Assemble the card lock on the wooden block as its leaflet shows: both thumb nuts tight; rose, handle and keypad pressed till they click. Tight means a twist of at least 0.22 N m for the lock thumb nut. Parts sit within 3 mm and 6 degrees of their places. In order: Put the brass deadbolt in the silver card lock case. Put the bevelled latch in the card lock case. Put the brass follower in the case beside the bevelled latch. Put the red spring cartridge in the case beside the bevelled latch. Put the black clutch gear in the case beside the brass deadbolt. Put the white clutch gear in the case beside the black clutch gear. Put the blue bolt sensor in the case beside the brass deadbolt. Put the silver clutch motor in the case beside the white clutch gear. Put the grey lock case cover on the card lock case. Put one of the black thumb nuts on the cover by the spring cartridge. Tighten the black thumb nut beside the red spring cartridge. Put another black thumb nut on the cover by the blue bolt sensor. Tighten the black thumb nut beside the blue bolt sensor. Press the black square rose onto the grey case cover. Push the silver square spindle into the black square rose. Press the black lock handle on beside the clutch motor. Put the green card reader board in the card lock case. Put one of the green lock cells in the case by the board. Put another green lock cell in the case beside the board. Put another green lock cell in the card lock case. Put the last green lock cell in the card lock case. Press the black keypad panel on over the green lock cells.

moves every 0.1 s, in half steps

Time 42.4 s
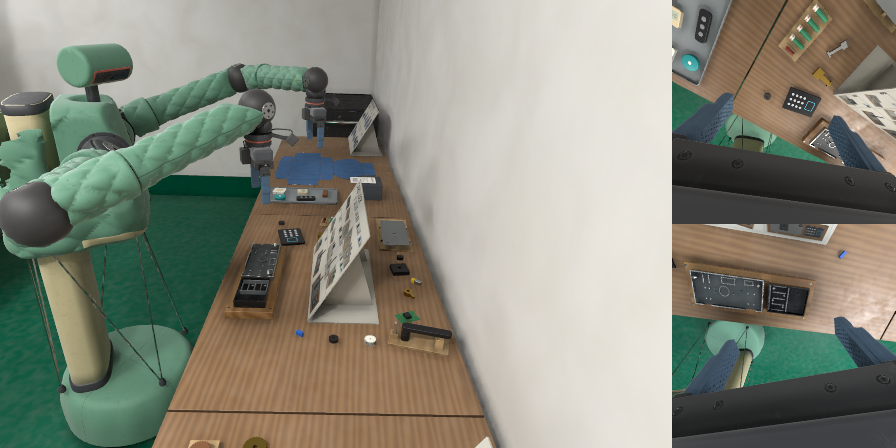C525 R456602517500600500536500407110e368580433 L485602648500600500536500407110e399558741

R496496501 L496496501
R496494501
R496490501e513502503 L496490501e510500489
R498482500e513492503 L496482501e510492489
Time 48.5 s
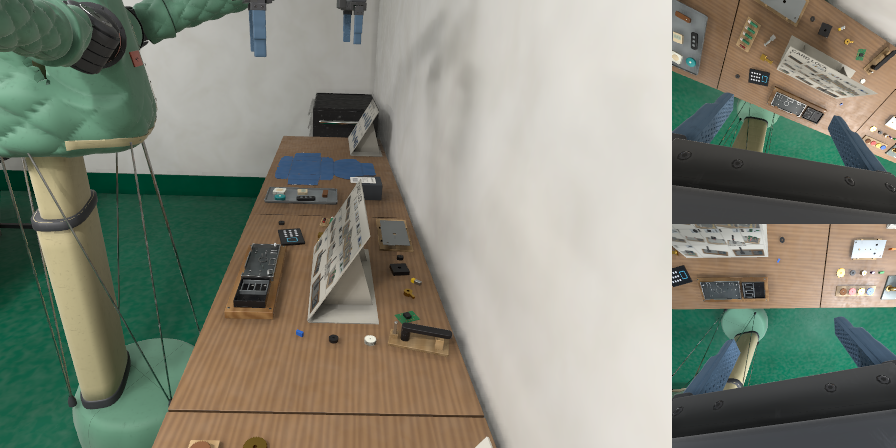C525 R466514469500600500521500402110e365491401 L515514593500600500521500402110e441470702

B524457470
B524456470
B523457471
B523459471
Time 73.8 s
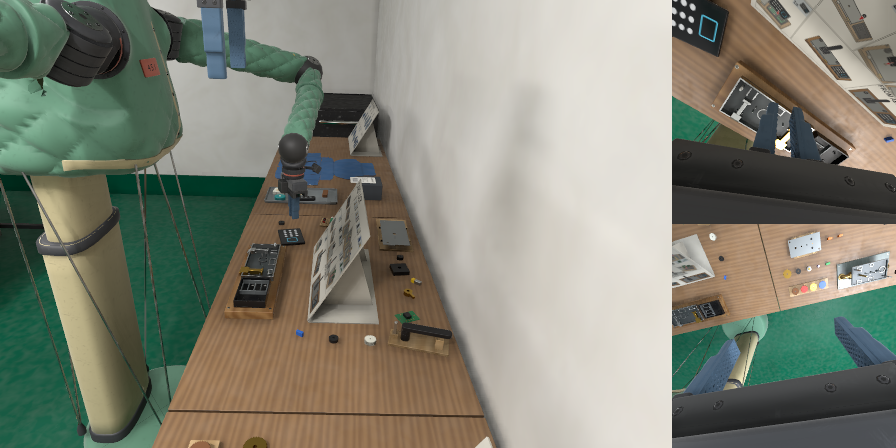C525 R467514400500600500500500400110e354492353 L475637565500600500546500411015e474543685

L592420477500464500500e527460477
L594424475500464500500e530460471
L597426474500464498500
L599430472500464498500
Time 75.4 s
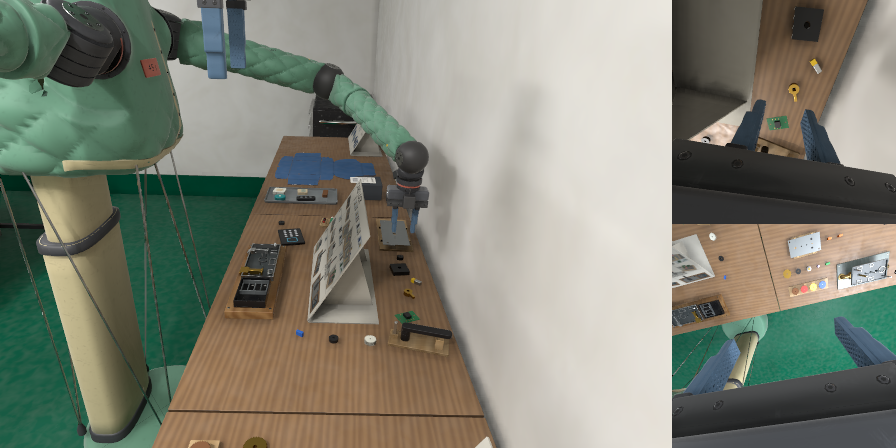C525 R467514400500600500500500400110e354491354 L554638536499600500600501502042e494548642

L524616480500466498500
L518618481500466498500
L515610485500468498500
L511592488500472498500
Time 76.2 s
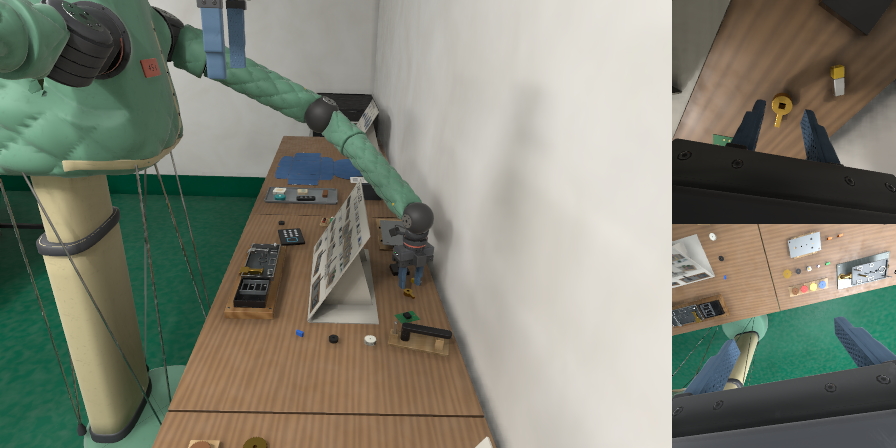C525 R467514400500600500500500400110e354491354 L561677529500600500592500539042e489570621

L498508502500500500500
L498498502
hold
hold
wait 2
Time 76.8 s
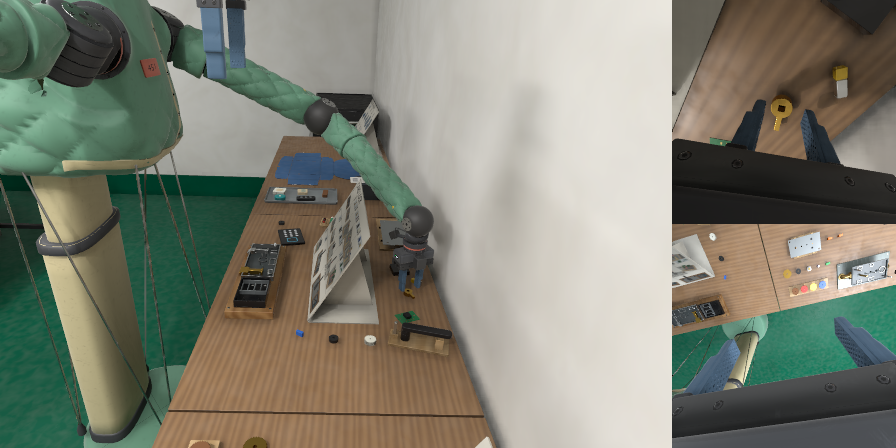C525 R467514400500600500500500400110e354491354 L561678529500600500592500539042e489571620

L496496501
hold
hold
hold
L496510501
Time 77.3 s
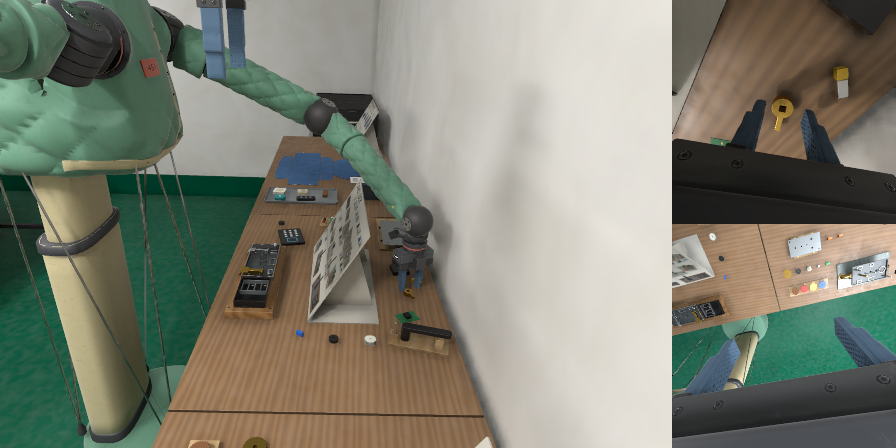C525 R467514400500600500500500400110e354491354 L561678529500600500592500539042e489571620

L496522501
L496516501500498500500
L498504502
hold
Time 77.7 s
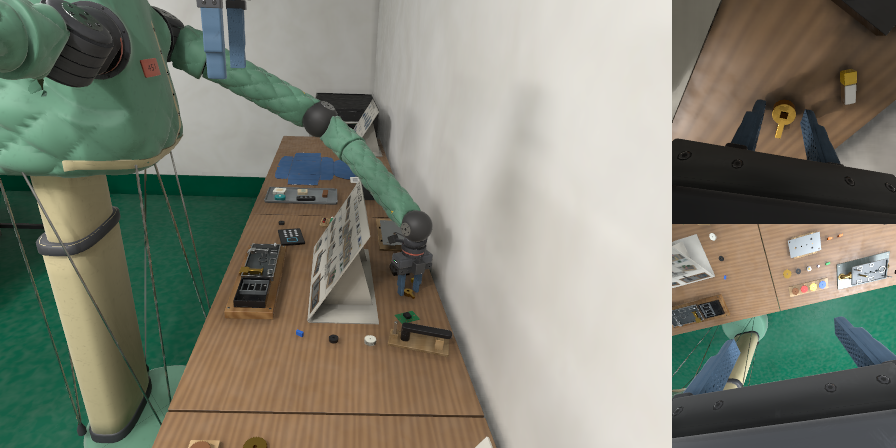C525 R467514400500600500500500400110e354491354 L561682529499600500592500540042e488573619

hold
L497496504500500498460
L497496504500500498460
L500496502500500500464
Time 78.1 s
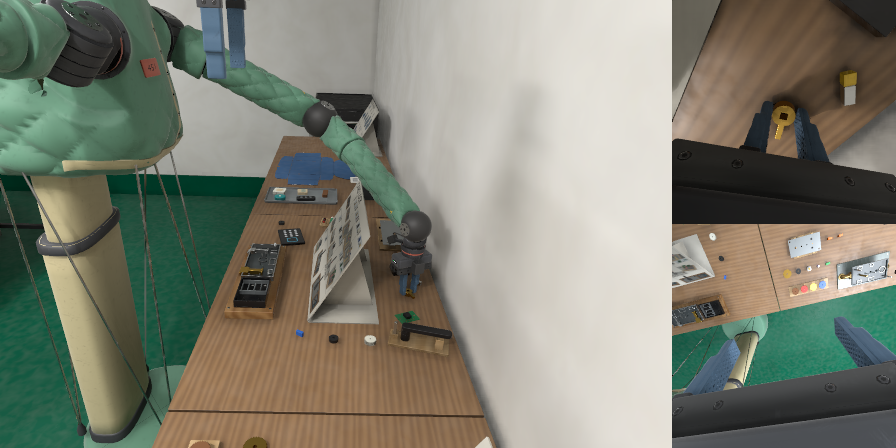C525 R467514400500600500500500400110e354491354 L561682529500600500592500540025e488573619

hold
L498496502
hold
hold
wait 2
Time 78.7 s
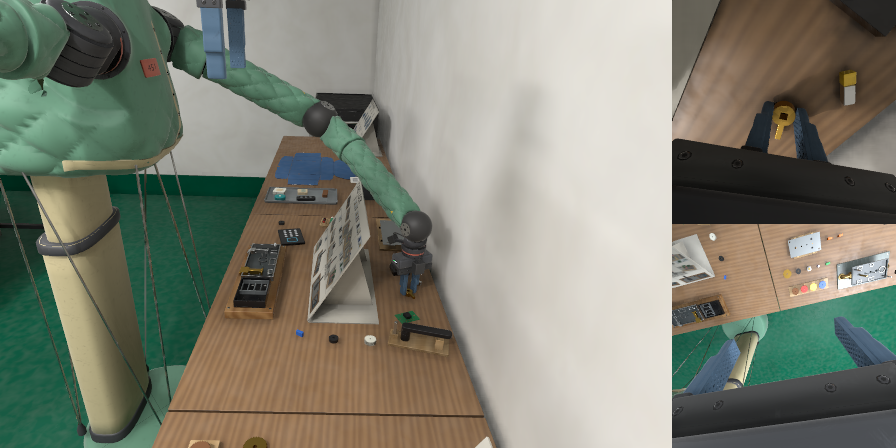C525 R467514400500600500500500400110e354491354 L561682529500600500592500540025e488573619

L498482502
L498464502500504500500
L495438505500516500500
L490414508498530500500
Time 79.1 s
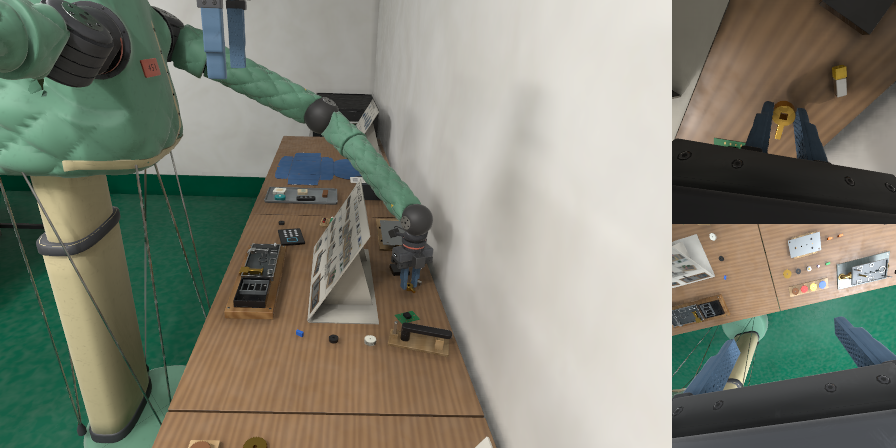C525 R467514400500600500500500400110e354491354 L561675529500600501594500535025e490569623

L487392514498548500500
L482378517500564502500
L478372518500572502500
L474376519500572502500
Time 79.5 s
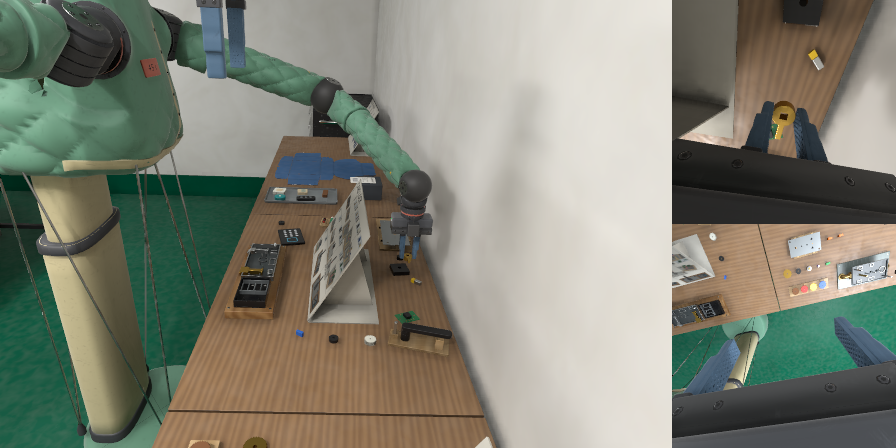C525 R467514400500600500500500400110e353491354 L558653532501600500600499498025e493554635

L470376521502572502500
L463374521502572500500e509424536
L455382522500570502500e505428538
L446384526500572502500
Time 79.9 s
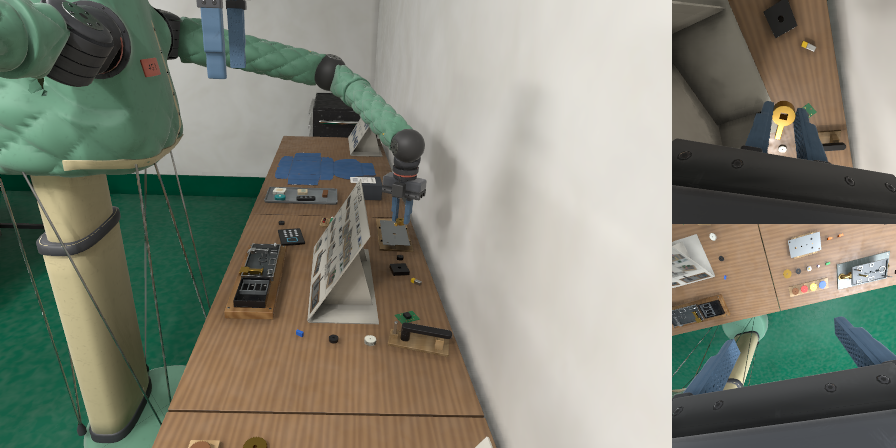C525 R467514400500600500500500400110e353491354 L550624537501600500581499441025e495537647

L428402527500572502500
L411414530500574502500
L395450528502572502500
L383484526502570502500
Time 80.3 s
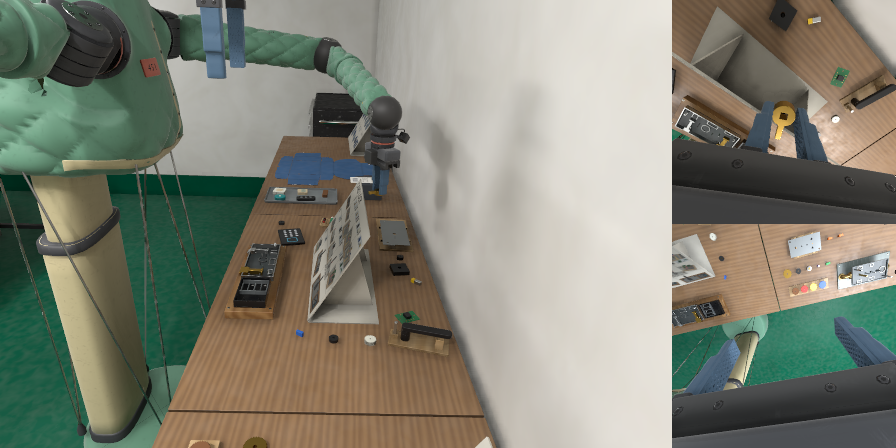C525 R467514400500600500500500400110e353491354 L532607542500600500538500408025e492526661

L379514525500572502500
L381534524500572502500e484514528
L384552522500572500500e488516518
L392560520500570500500
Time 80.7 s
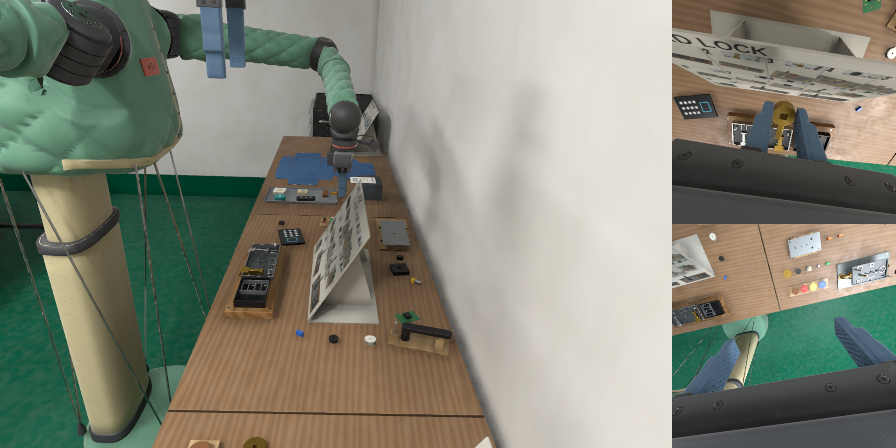C525 R467514400500600500500500400110e353491354 L509612547500600500491500400025e487527669

L394568520500570502500
L396570521500572502500
L398576521500572500500
L404576522500570500500
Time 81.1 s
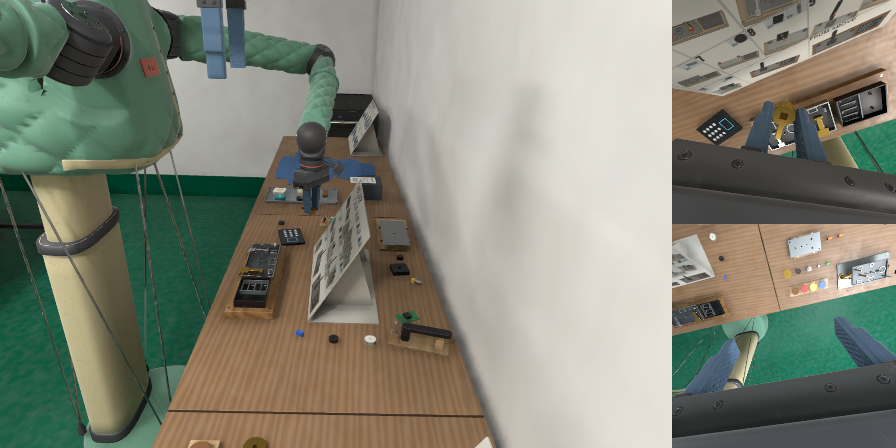C525 R467514400500600500500500400110e354491354 L484630552500600500436500423025e485534672

L406580523500570500500e502526488
L408582523500572500500e503528482
L412584524500570500500e502536478
L416586522500568500500
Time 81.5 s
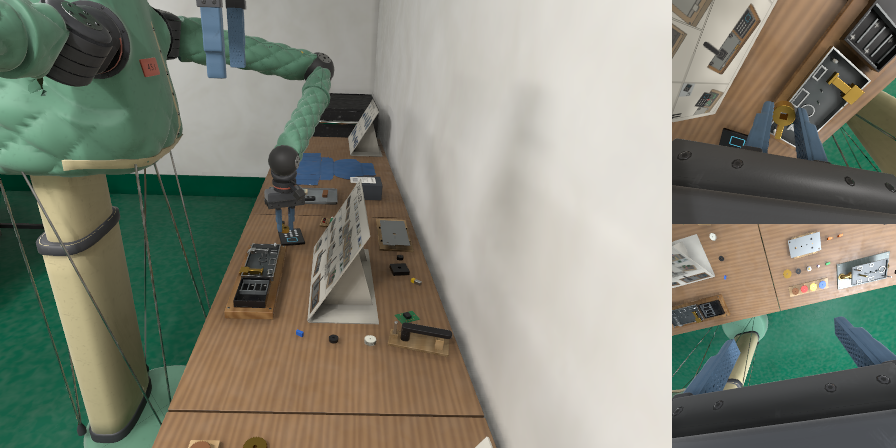C525 R467514400500600500500500400110e354491354 L465648557500600500405500467025e485541670

L420586523500558500500
L431578521500540500500
L446566518500522500500
L465544512
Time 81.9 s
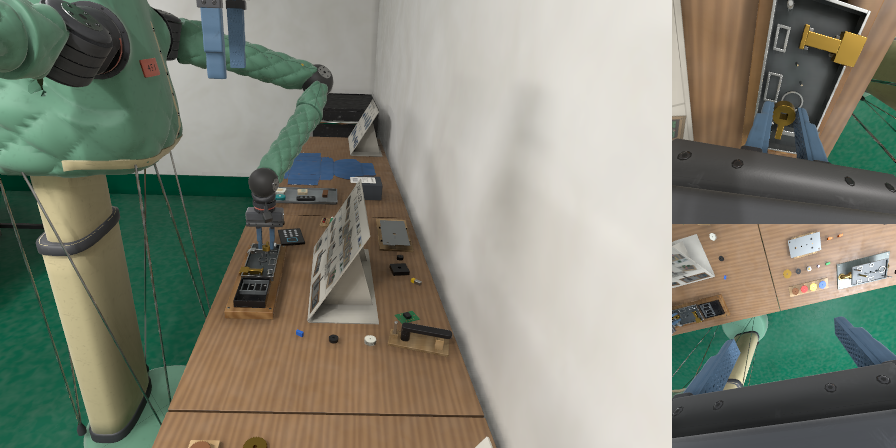C525 R467514400500600500500500400110e354492353 L450666561500600500400500499025e484550666

L480524506
hold
hold
hold
hold
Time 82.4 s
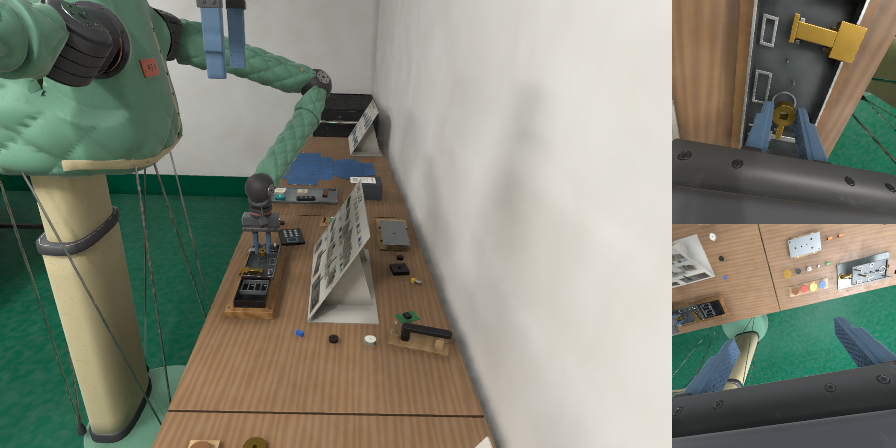C525 R467514400500600500500500400110e354492353 L448669562500600500400500500025e483553666

hold
L499498504
hold
hold
hold
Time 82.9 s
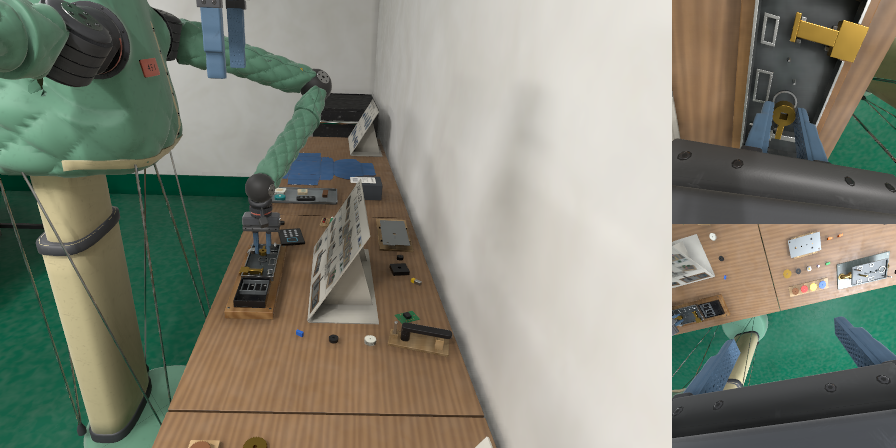C525 R467514400500600500500500400110e354492353 L448669562500600500400500500025e483553666

L498510500500500490500
L498520498500500480500
L498522498501500482500
L498516500500500490500
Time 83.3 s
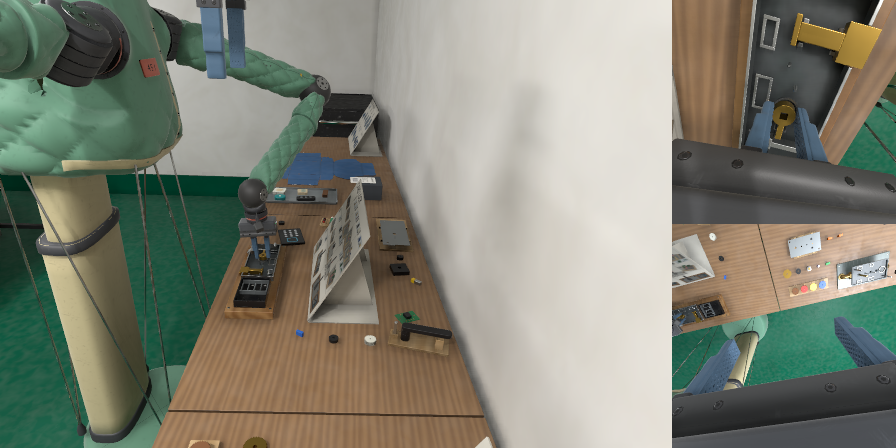C525 R467514400500600500500500400110e354492353 L448674561511599500401511500025e482558664

L494508501
L491502502500500500500
L494502501500500510500
L498502502498500520500
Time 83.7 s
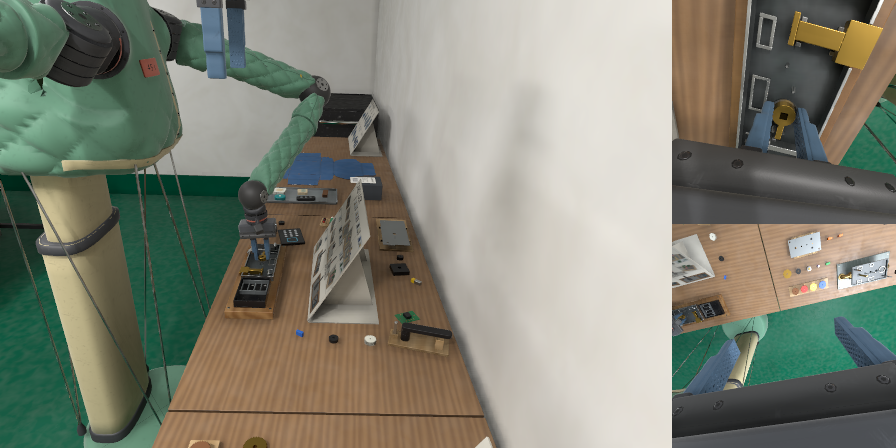C525 R467514400500600500500500400110e354492353 L448675561509600500400509500025e482559664

L498502502499500518500
L500502502500500510500
hold
L500500502500500500500
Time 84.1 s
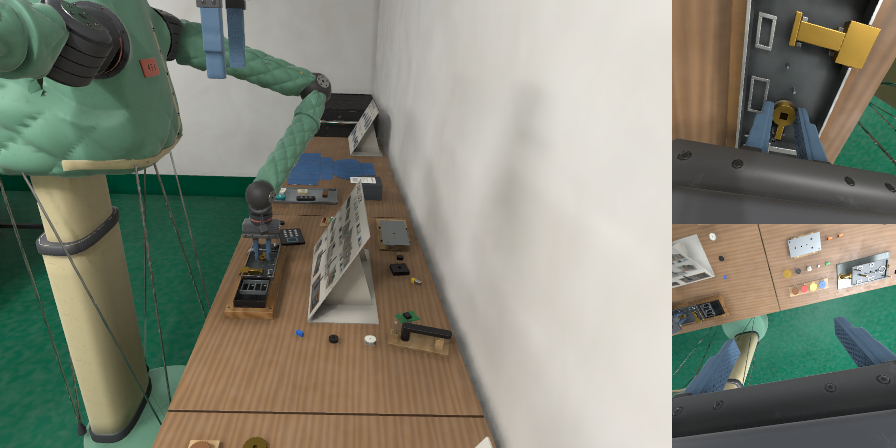C525 R467514400500600500500500400110e354492353 L448675561500600500400500500025e483556664

hold
hold
L498502502500500500514
L498502502500500500508
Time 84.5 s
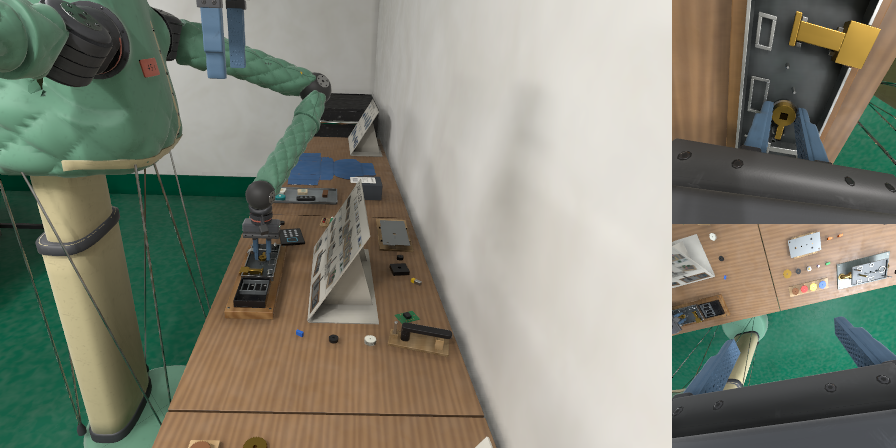C525 R467514400500600500500500400110e354492353 L448675561499600500400499500037e483556664

hold
L498498502
L498490502
L498478502
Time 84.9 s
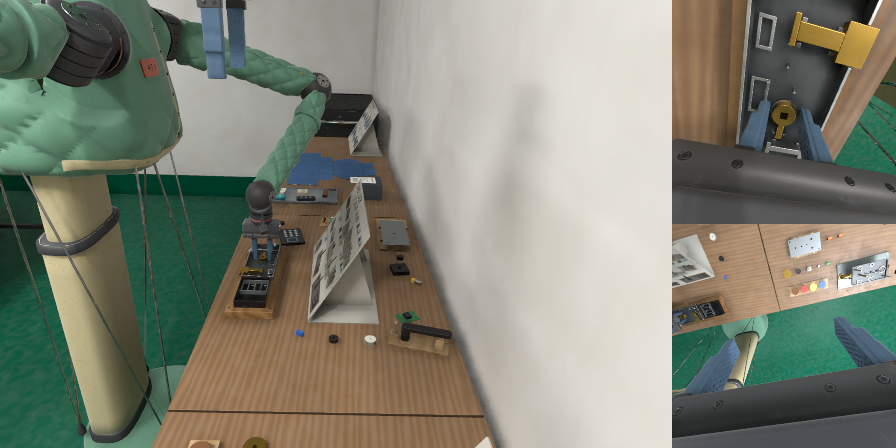C525 R467514400500600500500500400110e354492353 L448674561499600500400499500033e483556664

L504466513500486500500
L514458533500462500500
L524456554500444500500
L532462565500434500500
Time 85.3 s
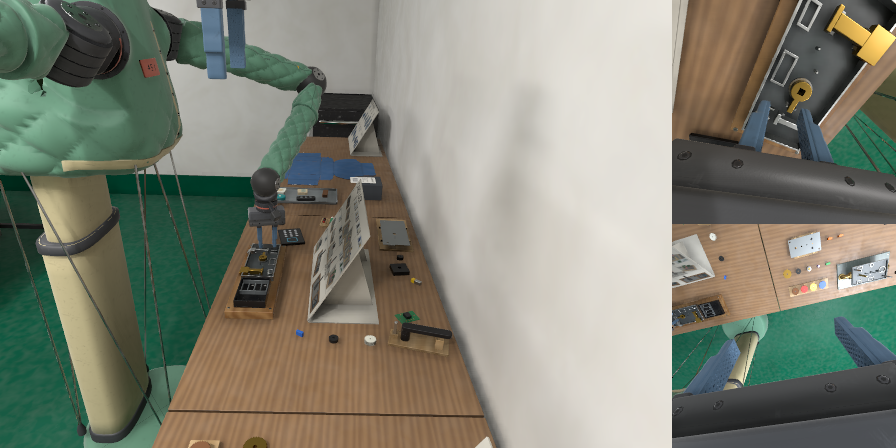C525 R467514400500600500500500400110e354492353 L452666569499600500405499469033e478552675

L537470572500430500500
L537476574500432500500
L537480574500432500487
L537482572500432498500
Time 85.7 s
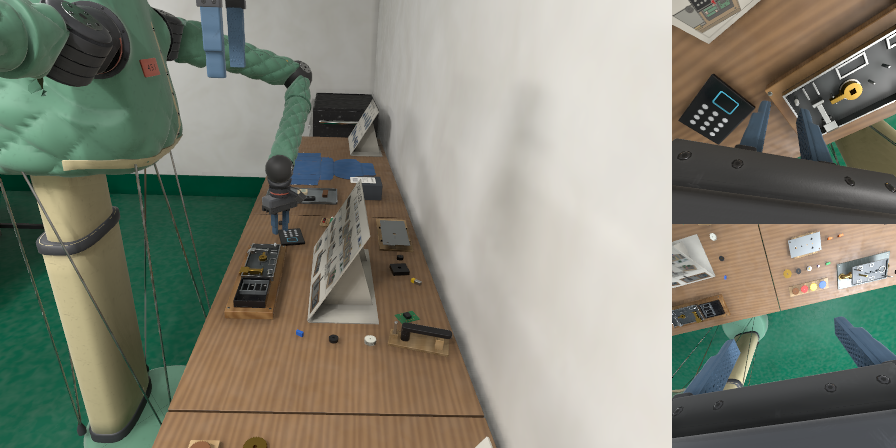C525 R467514400500600500500500400110e354492353 L461661585499600500433499426021e464549696

L539486575500432498500
L538488577500430500500
L536494576500432500500e448484549
L536500576502432500500e451488543
